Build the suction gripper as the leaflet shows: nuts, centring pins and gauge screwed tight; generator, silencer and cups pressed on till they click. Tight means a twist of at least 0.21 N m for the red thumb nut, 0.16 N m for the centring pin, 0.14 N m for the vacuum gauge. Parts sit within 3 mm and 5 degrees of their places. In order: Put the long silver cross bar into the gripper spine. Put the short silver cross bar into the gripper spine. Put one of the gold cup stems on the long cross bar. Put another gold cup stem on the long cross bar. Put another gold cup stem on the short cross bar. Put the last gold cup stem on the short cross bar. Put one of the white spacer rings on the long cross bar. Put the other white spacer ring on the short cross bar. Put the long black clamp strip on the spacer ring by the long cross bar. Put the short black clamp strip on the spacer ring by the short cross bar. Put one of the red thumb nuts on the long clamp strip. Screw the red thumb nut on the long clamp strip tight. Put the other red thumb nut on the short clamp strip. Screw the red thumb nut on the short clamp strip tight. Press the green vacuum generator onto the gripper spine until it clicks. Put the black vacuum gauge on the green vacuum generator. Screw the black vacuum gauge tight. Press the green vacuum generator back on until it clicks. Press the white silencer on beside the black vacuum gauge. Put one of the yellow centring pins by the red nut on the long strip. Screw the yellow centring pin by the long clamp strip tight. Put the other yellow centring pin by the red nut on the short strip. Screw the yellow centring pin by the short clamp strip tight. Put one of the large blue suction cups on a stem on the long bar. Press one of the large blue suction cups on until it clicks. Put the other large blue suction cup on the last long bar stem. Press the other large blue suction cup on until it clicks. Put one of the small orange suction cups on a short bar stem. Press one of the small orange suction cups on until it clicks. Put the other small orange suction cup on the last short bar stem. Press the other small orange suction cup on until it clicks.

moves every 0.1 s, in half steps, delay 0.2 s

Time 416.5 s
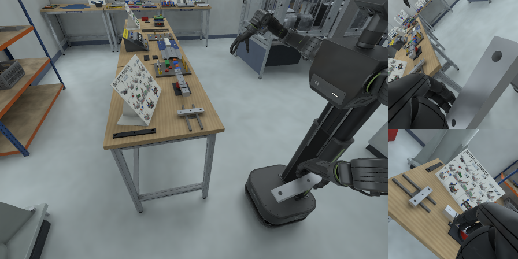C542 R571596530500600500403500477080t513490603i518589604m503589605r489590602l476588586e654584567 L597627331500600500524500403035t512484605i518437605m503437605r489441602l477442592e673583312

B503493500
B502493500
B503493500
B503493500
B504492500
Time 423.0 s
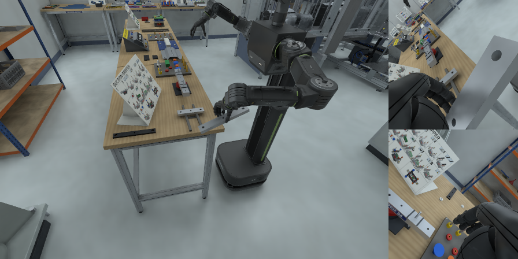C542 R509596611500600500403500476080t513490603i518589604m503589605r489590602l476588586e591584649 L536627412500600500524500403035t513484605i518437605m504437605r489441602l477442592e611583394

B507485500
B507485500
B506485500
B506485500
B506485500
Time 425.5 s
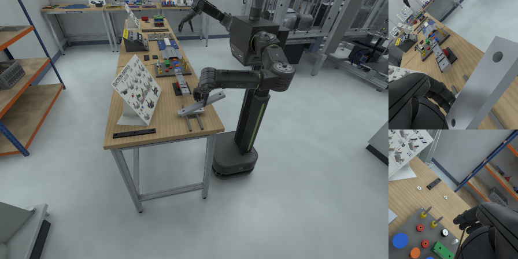C542 R486596640500600500403500476080t513490603i518589604m503589605r489590602l476588586e568584679 L513627442500600500524500403035t512484605i518437605m504437605r489441602l477442592e589583424

B504492500
B503492500
B503492500
B503493500
B503493500
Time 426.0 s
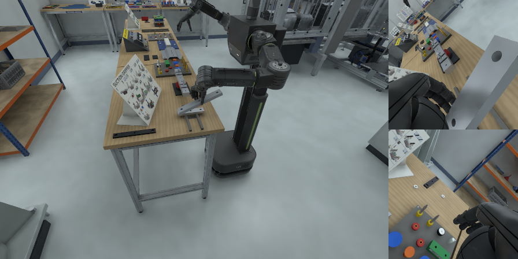C542 R483596644500600500403500476080t513490603i518589604m503589605r489590602l476588586e565584683 L510627446500600500524500403035t512484605i518437605m504437605r490441602l477442592e586583427

B503493500
B503494500
B503495500
B502495500
B502495500
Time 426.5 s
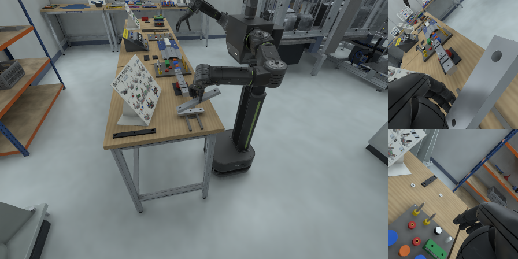C542 R481596647500600500403500476080t513490603i518589604m503589605r489590602l476588586e563584685 L508627449500600500524500403035t512484605i518437605m504437605r490441602l477442592e584583430

B502495500
B502496500
B501496500
B501497500
B501497500
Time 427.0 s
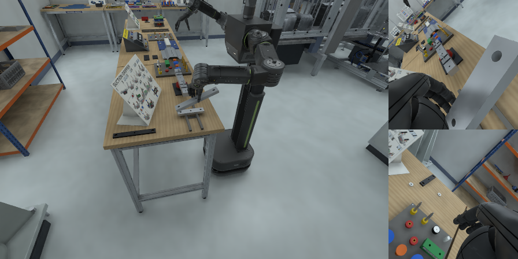C542 R480596649500600500403500476080t513490603i518589604m503589605r489590602l476588586e562584687 L506627451500600500524500403035t512484605i518437605m504437605r490441602l477442592e583583432

hold
B501498500
hold
B501499500
hold
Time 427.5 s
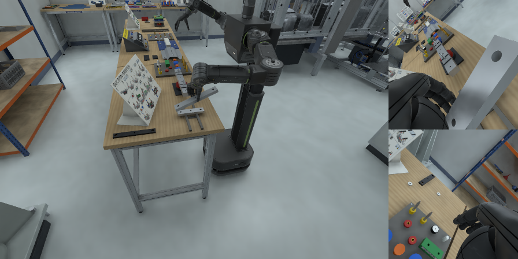C542 R479596650500600500403500476080t513490603i518589604m503589605r489590602l476588586e561584688 L506627452500600500524500403035t512484605i518437605m504437605r490441602l477442592e582583433

hold
hold
L501496508499500502500
L498498519499500504500
L498498533498502509500
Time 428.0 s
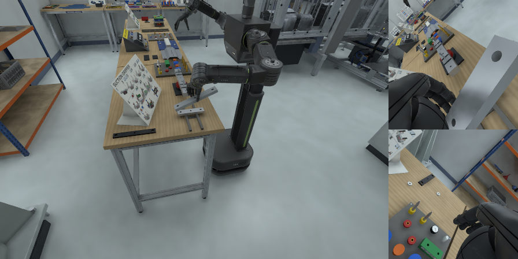C542 R479596650500600500403500476080t513490603i518589604m503589605r489590602l476588586e561584688 L505627452500600500524500403035t512484605i518437605m504437605r490441602l477442592e582583433

L496498545496502512500
L495498556496502515500
L494498561495502516500
L494498565495502516500
L491498568496502515500
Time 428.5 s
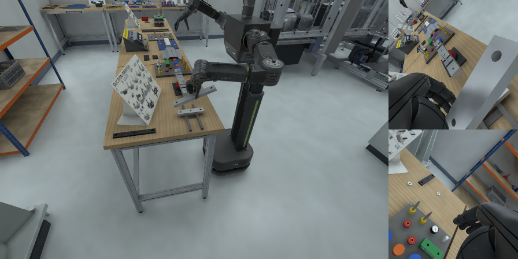C542 R479596650500600500403500476080t513490603i518589604m503589605r489590602l476588586e561584688 L504628461492600497523499403035t512484605i518437605m504437605r490441602l477442592e583583433

L490500570496502515500t502474493r500503499
L488502569496502515500
L491502566496502515500
L491502566498502513500
L492502567498502513500
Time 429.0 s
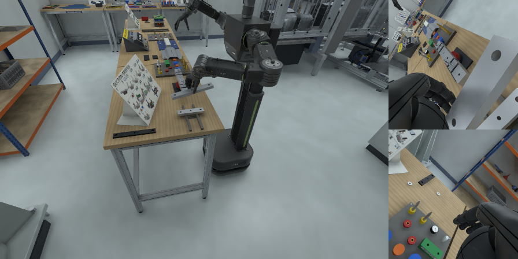C542 R479596650500600500403500476080t513490603i518589604m503589605r489590602l476588586e561584688 L501629476481598494522498402035t513484605i518437605m504437605r490441602l477442592e582584433

L491502566498502513500
L491502566499500512500
L489504564497500510500e469506504
L489504564498502509500
L489502564498502509500
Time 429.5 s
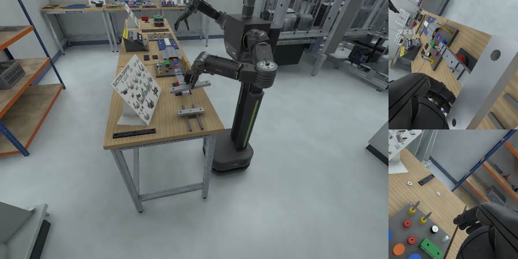C542 R479596650500600500403500476080t513490603i518589604m503589605r489590602l476588586e561584688 L498630490473596492521498402035t513484605i518437605m504437605r490441602l477442592e577586434

L489502564498502509500
L489506564
L488506563498500506500
L488506563
L489506564499500504500
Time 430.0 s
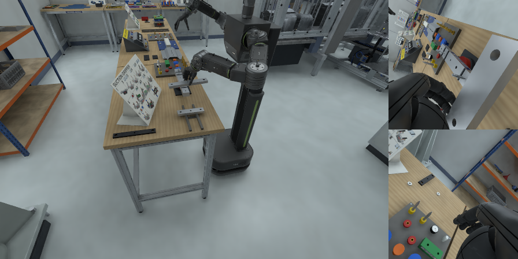C542 R479596651500600500403500476080t513490603i518589604m503589605r489590602l476588586e561584688 L494632504468594490521497402034t514484605i518437605m504437605r490441602l477442592e567589437

L489506564
L489506564500502503500t500474493m500509498
L489508562
L489510562500500503500
L489512562
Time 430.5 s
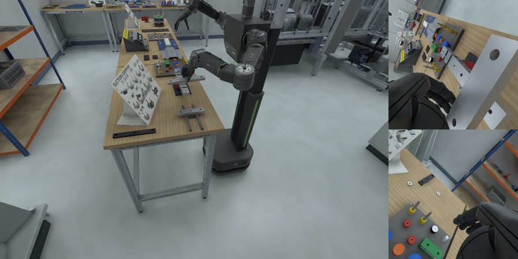C542 R479596651500600500403500476080t513490603i518589604m503589605r489590602l476588586e561584688 L491634518466594490520497402034t513484605i518437605m503437606r490441602l477442592e556594442

L489514562e449516534
L490516563
L492516557
L493512550
L495508536
